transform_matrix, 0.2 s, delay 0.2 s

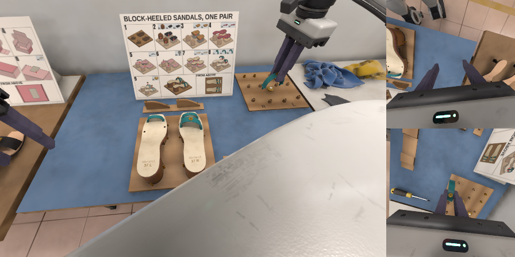R 349 -493 162, 0 0 -100, 97 -26 0, 19. L 456 202 158, 0 0 -100, 7 100 0, 76. Head -31 55. Camera 131 -38 460, 49 -30 -82, -52 -85 0
right matrix: 0.260 0.966 -0.004 0.349 0.966 -0.260 -0.005 -0.493 -0.006 -0.003 -1.000 0.162; gripper: 0.019
left matrix: -0.998 0.067 -0.004 0.456 0.067 0.998 0.002 0.202 0.004 0.002 -1.000 0.158; gripper: 0.076
head: -0.549 0.958

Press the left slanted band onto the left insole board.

right matrix: 0.259 0.966 -0.003 0.374 0.966 -0.259 0.001 -0.406 0.000 -0.004 -1.000 0.168; gripper: 0.000
left matrix: -0.998 0.066 -0.004 0.456 0.066 0.998 0.001 0.202 0.004 0.001 -1.000 0.158
head: -0.547 0.958
